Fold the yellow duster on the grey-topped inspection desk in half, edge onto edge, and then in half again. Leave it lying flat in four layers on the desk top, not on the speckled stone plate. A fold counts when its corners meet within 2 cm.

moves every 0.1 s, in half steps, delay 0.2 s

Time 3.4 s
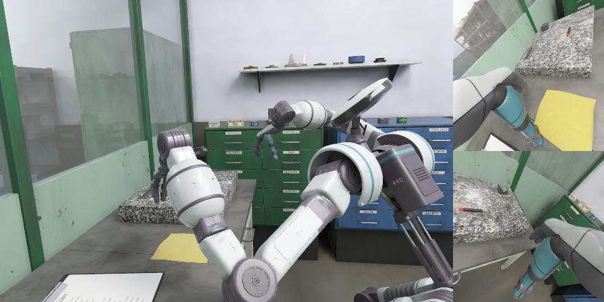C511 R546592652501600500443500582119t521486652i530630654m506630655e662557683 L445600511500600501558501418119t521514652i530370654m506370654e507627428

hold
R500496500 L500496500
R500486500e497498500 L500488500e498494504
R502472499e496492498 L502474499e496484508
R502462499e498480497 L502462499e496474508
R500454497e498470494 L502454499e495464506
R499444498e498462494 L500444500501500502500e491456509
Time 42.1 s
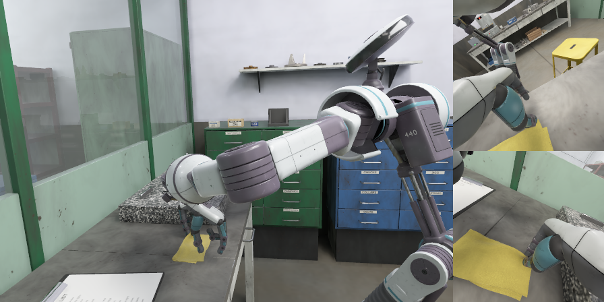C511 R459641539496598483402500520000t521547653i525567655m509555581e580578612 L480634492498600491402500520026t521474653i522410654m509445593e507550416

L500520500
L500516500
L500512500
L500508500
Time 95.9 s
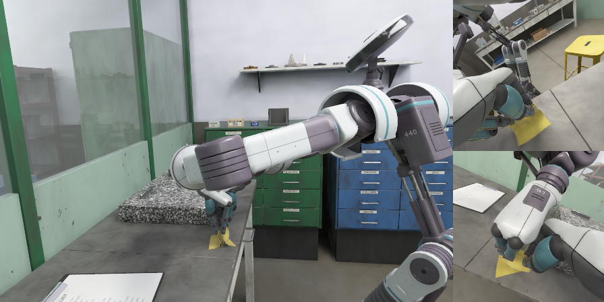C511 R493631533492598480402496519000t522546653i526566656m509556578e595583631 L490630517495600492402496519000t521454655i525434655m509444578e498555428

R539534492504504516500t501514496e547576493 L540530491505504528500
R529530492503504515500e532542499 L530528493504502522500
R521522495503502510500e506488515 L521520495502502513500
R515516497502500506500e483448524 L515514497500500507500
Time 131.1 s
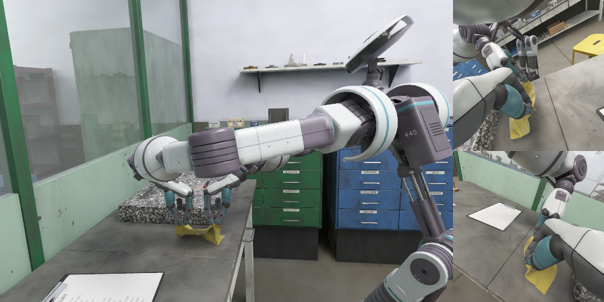C511 R484621513489596473401489501000t522553652i524572655m509556579e585575622 L454620516505600494400505498000t521449654i524430655m509444579e489543439

R496560444e522602425 L495558442
R496548454e514566443 L496546454500502500500
R499530468 L498530470
R500520483 L500518480
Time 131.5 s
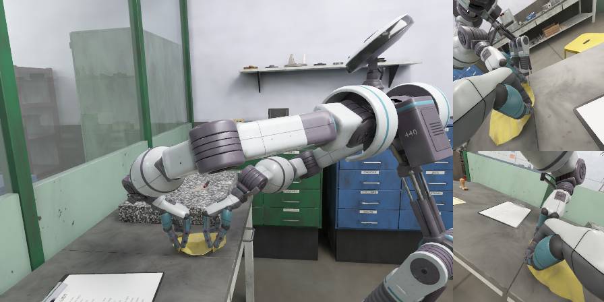C511 R483636498488595470401487498000t522553652i524572655m509556579e589601604 L452635500507600493400507501000t521449654i524430655m509444579e491539435

R500508493 L500506493
L499502498
R500500500
hold
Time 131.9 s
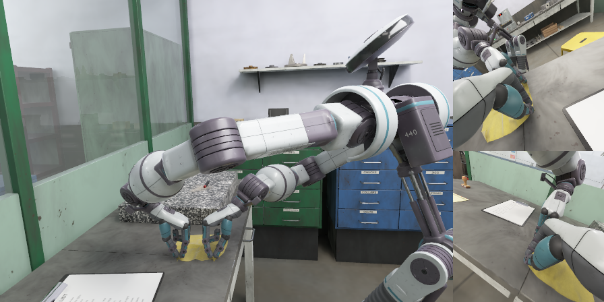C511 R483640495487595470401486498000t522553652i524572655m509556579e589602602 L452638497506600493400506501000t521449654i524430655m509444579e491539435

hold
R500502500t500504498i501494497m500500502 L500504500t501493497i501507497m500500502
R502506499t500490500i500504499m500499506 L498508501t500507499i499496499m500503505
R504508499t500480501i499511500m500499511e508514494 L496508501t500517500i498486500m500501507
R504506499t499479501i498513501m500499507e513524491 L493506500t500519500i498485500m500501511
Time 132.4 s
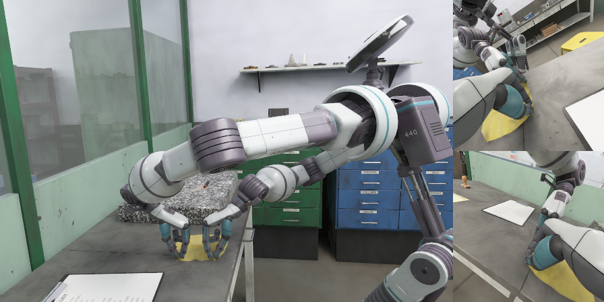C511 R483640495487595470401486498000t522553652i524572654m509556580e589602602 L452639497506600493400506502000t521450653i524430655m509445580e491539435

R507502500t499486501e516528488 L492504499
R509504499t499491500i499503500m500500503e515526487 L492502499t500506500m499500506
R509504499t499492501e511518492 L492500499i500499500
R509504496 L490502500m500499501
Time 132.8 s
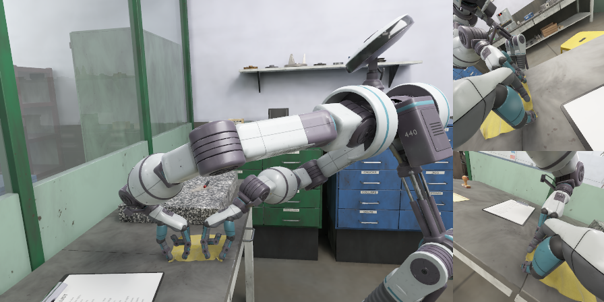C511 R485641495487595470401486498014t522535653i523585655m509554589e592607600 L450640497506600493400506502017t521468653i523415655m509446592e491541436

R509504496t499493501m499500502 L490502500
R509506499t499493501 L490502500
R509506499 L490502500
R507506500t499493501 L492500499
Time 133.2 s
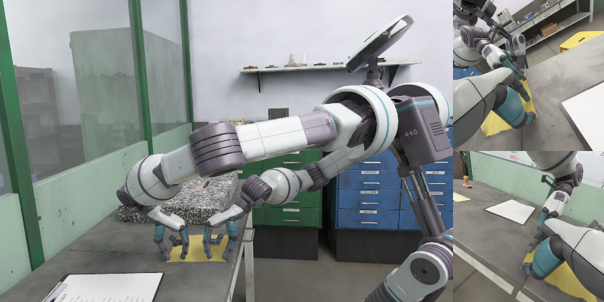C511 R486641494487595470401486498016t522533653i523584655m508554592e592609599 L449640497506600493400506502017t521468653i523415655m509446593e490542437

R506506498 L493500497
R504506499 L494500499
L501490504
L505478511
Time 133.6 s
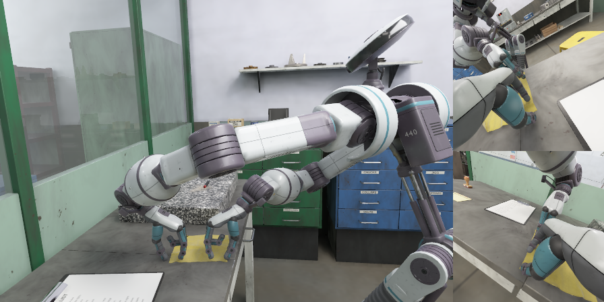C511 R487641494487595470401486498016t522532653i523584655m508554592e593609600 L447640496506600493400506501018t521468653i523415655m509445593e490543437

L514466527501504502500
Rt499493502 L525464546502506503500
L534470562505508504500
L539480568505510504500
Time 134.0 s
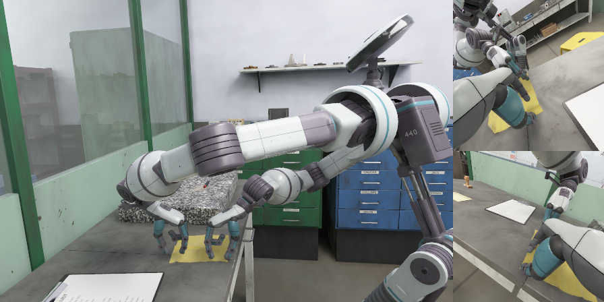C511 R487641494487595470401486498017t522532653i523584655m508554592e593609600 L450634502505600494400505504018t521468653i523415655m509445593e490541437

L541490571505512504500
L541496574505512504500
L538502566506510501500
L532504558506508501500
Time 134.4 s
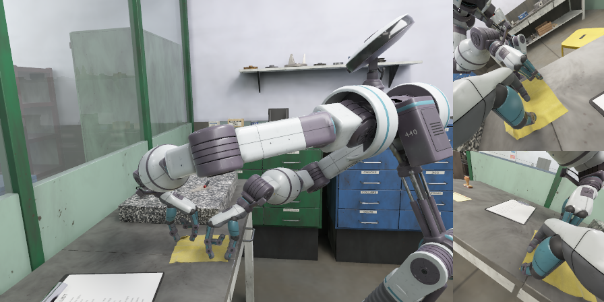C511 R487640494488595470401486498017t522532654i523584655m508554592e593609600 L458631516501600497401501512018t521468653i523415655m509445593e489544439

L523504542506508501500
L517504530504506502500
L509504516
Rt498493500
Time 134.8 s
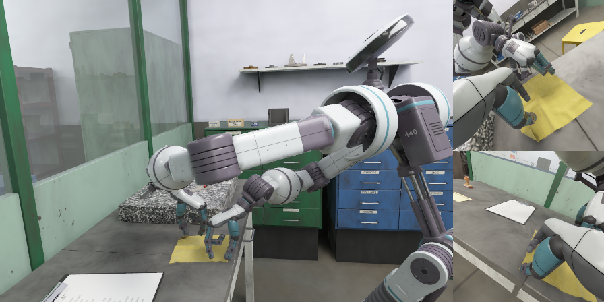C511 R487640494488595470401486498017t522532654i523584655m508554592e593609600 L463632526500600500401500517018t521468653i523415655m509445593e488549442

hold
L499500498
Rt498494501 L499502498
L497512500
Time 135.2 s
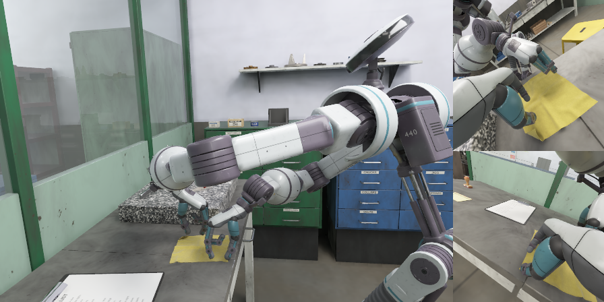C511 R487641494488595470401486498017t522531653i523584655m508554592e593609600 L464632526500600500402500517018t521468653i523415655m509445593e488549442

L494526502
L494532505
L490530507
L489522513500498500500
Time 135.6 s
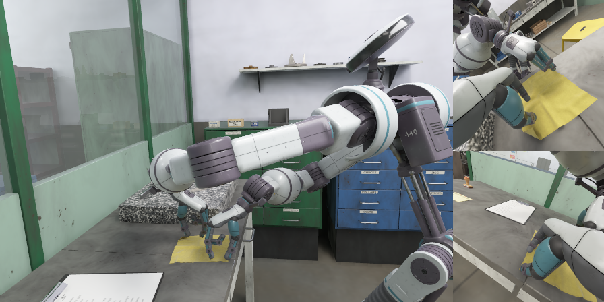C511 R487640494487595470401486498017t521531653i523584655m508554592e593609600 L463635527500600500402500517018t521468653i523415655m509445593e488551443

Rt498495501 L487514517e494516516
L485506520500500500500e492516520
L482502523
L482502523
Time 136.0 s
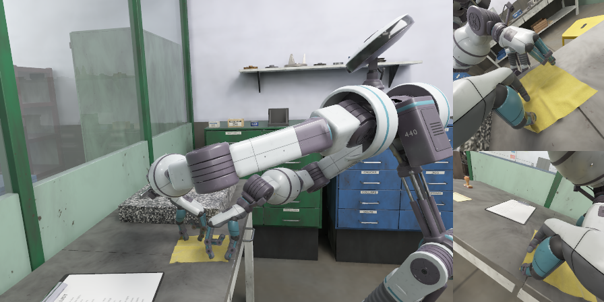C511 R487640494488595470401487498017t521531653i523584655m508554592e593609600 L460639530500600500401500517018t521468653i523415655m509445593e486555447

R500508500500500500500 L482502523
L484504522
L484504519
L489504515
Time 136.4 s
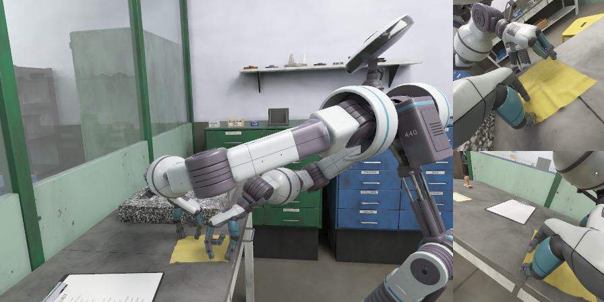C511 R487640494488595470401487498017t521532653i523584655m508554592e593609600 L457639534500600500401500517018t521468653i523415655m509445593e485560452

L493506510
L496506505
L497506502
Rt499495500 L498508501t500498500i500502500
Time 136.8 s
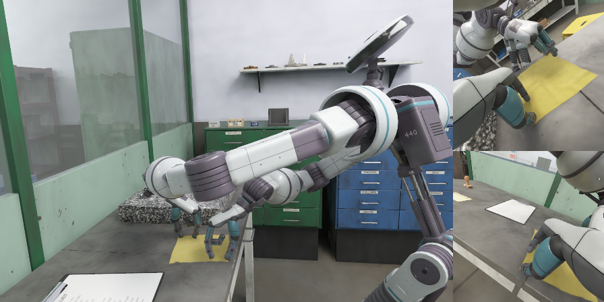C511 R487640494488595470401487498017t521532653i523584655m508554592e593609600 L455640537500600500401500517017t522468653i523415655m509445593e485562454

L500506500t500495499i500505499m500500497
L500500500t500495499i500506499m500501496
L500490500
L501472494t500499500i500501500m500500496
L502456486t499505501i499496501m500500503
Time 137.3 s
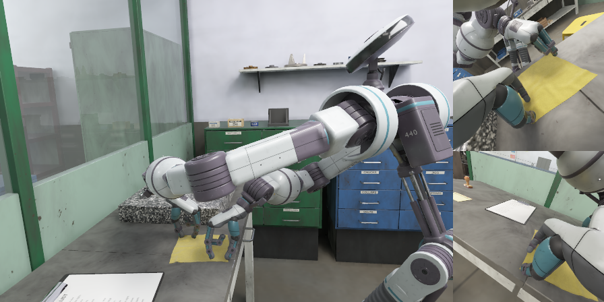C511 R488641494488595470401487498017t521531653i523584655m508554592e593609600 L455640537500600500401500517010t522463652i523419654m509446590e485562454

Rt499496501 L502452476m500500503
L505456472m500500504
L502468476t500502500i500499500m500499502
L500478480
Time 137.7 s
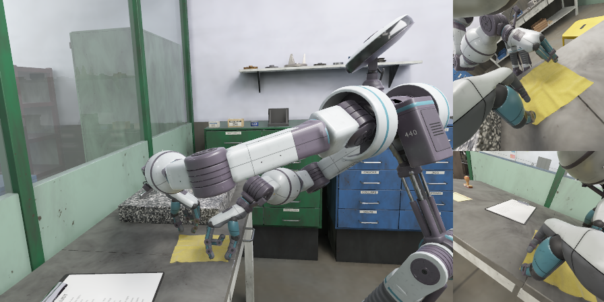C511 R487641494488595470401487498017t521531653i523584655m508554592e593609600 L456631534500600500401500517015t521467653i523416655m509446591e485556449

hold
hold
hold
hold
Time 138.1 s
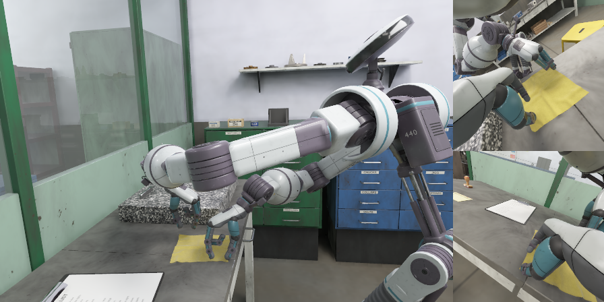C511 R488641494488595470401487498017t521531653i523584655m508554592e593609600 L456627530500600500401500517017t521468653i523416655m509445593e486554447

L499514506
L500528510
Rt499496501 L500542517
L498546518
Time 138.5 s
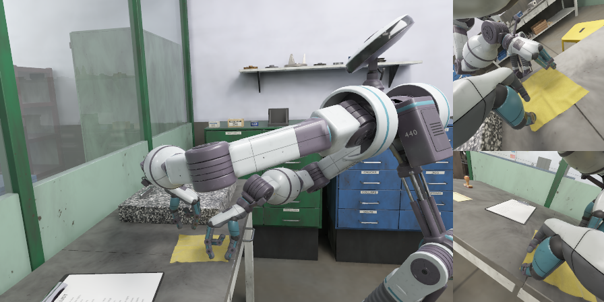C511 R488641494488595470401487498017t521532653i523584655m508554592e593609600 L456629531500600500401500517017t521468653i523416655m509445593e486554448

L500542517
Rt499496501 L498532511
L495520511
L492514513
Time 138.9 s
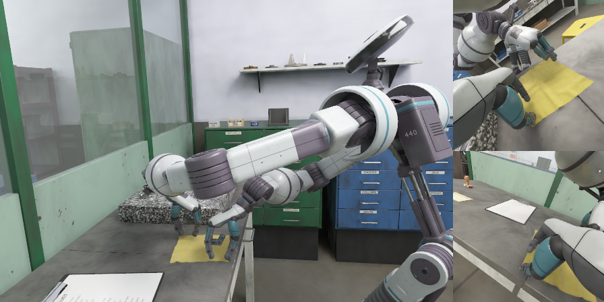C511 R487641494488595470401487498017t521532653i523584655m508554592e593609600 L456637535500600500401500517017t521468653i523416655m509445593e485560451

L489506515
L490504517e494508519
L490500517
L491500514
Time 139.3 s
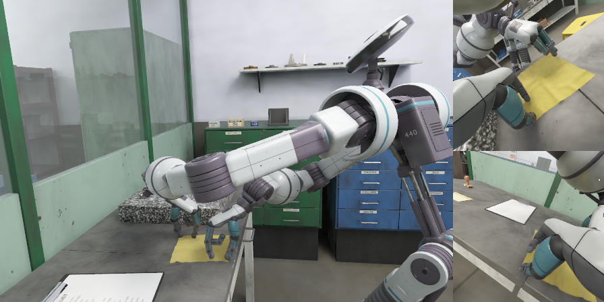C511 R488640494488595470401487498017t521532653i523584655m508554592e593609600 L455640538500600500401500517017t521468653i523416655m509445593e484563455

L491504511
L493506510
L495506506
L498508501
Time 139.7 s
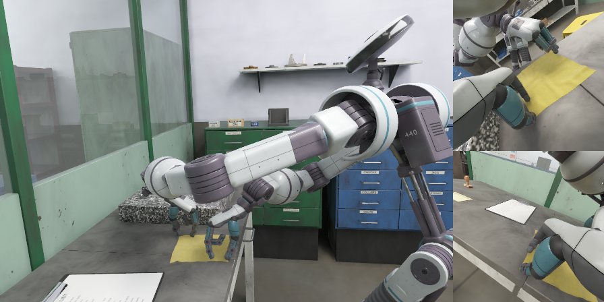C511 R488640494488595470401487498017t521532653i523584655m508554592e593609600 L453640540500600500401500517017t521468653i523416655m509445593e484565458

L499508498
L499506498
L497500500
L498490497t500500501
L497472490
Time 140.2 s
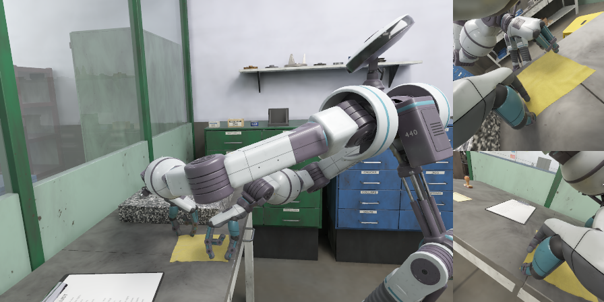C511 R488640494488595470401487498016t521532653i523584655m508554592e593609600 L453640541500600500401500517017t521468653i523416655m509445593e484565459

L500456480
L501448467
L501452457
L498464457t500500499
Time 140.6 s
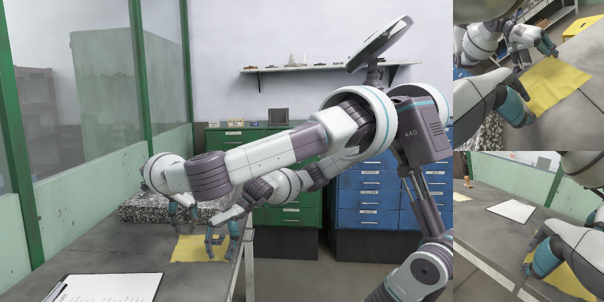C511 R488640494488595470401487498017t521532654i523584655m508554592e593609600 L453634538500600500401500517017t521468654i523416655m509445593e484563456

L500480463
L499492478
Rt499495500
L499502498
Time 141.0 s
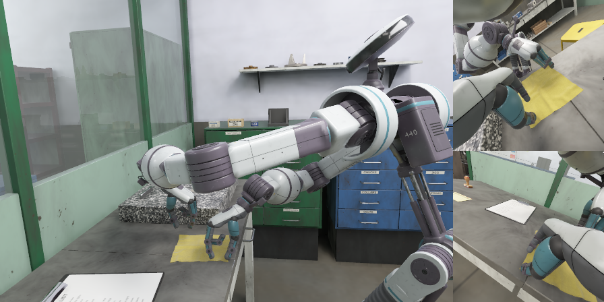C511 R488640494488595470401487498017t521532654i523584655m508554592e593609600 L453627530500600500401500517017t521468653i523416655m509445593e485555449

hold
hold
hold
R501494502t499494501i500502500 L497500492t500501500i499498500
R501480504 L493498483
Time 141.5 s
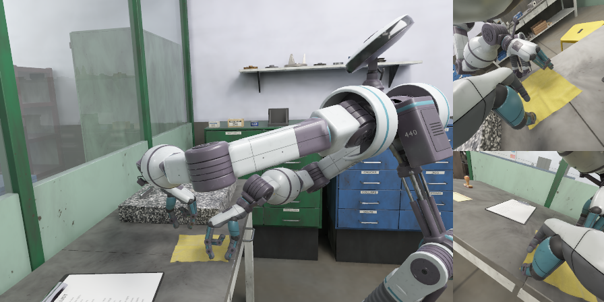C511 R487641494488595470401487498017t521531653i523584655m508554592e593609600 L453627529500600500401500517017t521468653i523416655m509445593e486554448

R501458509500500500500t500497500 L489494468i500499500
R506442518503502498500t501502500 L489492454497498500500
R510438542506502495500t501504499e491468529 L491490435497494500500
R514444564510504493500e495460545 L496490422496494501500
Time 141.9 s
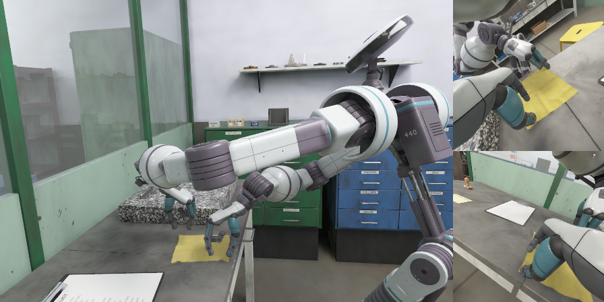C511 R488635495488595470401487499023t520526654i523586655m508554593e591605602 L451626525500600500401500517019t521469653i522414655m509445593e487551445

R512464585510504490500t500502500e494434571 L506490419496492501500
R508480593512506489500e496430577 L517492428496492501500
R499492602512506489500 L528494440496492501500
R488498597510504490500 L540498449496492501500
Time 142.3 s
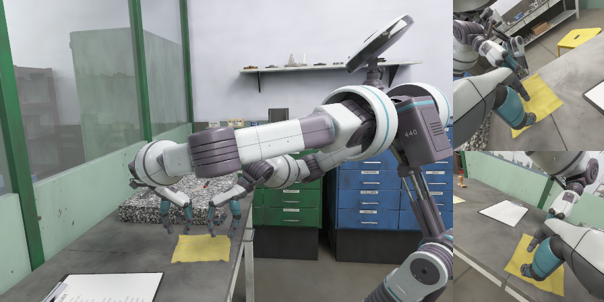C511 R490625509492597477400492501020t521530653i523586655m508554593e590594614 L451624510500600497401500512019t521469653i523414655m509445593e491538435

R468500592509504491500e495432548 L550498459496492501500
R450504581509504491500e485428533 L555500468
R438504564 L552502480497496500500
R439508542503502498500 L545504487
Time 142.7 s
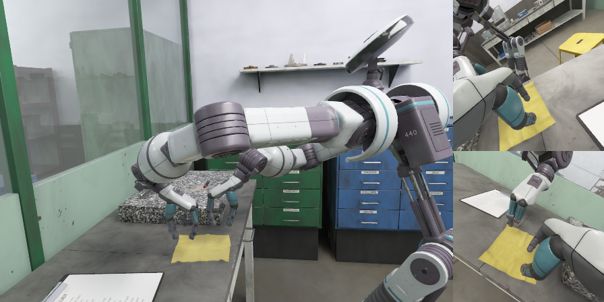C511 R487625528497599484400498504019t521530653i523586655m508554593e590582624 L460624500499600494400499506019t521469653i523414655m509445593e496525429

R449504525 L533502494
R462502512 L520500498
R481502504500500500500 L512502499
hold
